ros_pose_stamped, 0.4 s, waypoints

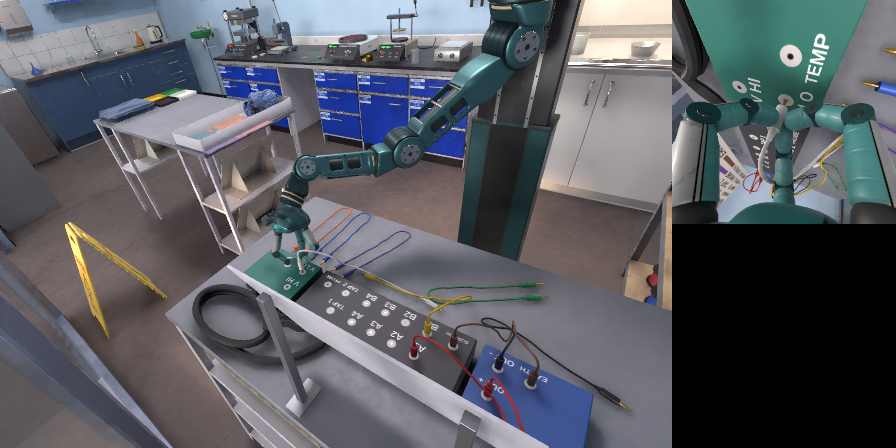R 629 -292 901, 27 33 -90, -90 42 -12, 9, tips 0 -15 137, 9 5 134, -12 7 137. Base. Camera 1043 224 1503, -59 -54 -60, -59 79 -12
pose: {position: {x: 0.6286, y: -0.2919, z: 0.9014}, orientation: {x: -0.535, y: 0.816, z: 0.065, w: 0.210}}
gripper: {position: 0.0090}
thumb: {thumb_x: 0.0000, thumb_y: -0.0148, thumb_z: 0.1369}
index: {index_x: 0.0086, index_y: 0.0050, index_z: 0.1344}
middle: {middle_x: -0.0118, middle_y: 0.0068, middle_z: 0.1368}
base: {forward: 0.0000, left: 0.0000, turn_left: 0.000}

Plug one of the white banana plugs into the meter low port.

pose: {position: {x: 0.6286, y: -0.2919, z: 0.8983}, orientation: {x: -0.535, y: 0.816, z: 0.064, w: 0.211}}
gripper: {position: 0.0000}
thumb: {thumb_x: 0.0000, thumb_y: -0.0103, thumb_z: 0.1344}
index: {index_x: 0.0056, index_y: 0.0030, index_z: 0.1335}
middle: {middle_x: -0.0063, middle_y: 0.0033, middle_z: 0.1333}
base: {forward: -0.0001, left: 0.0000, turn_left: 0.000}
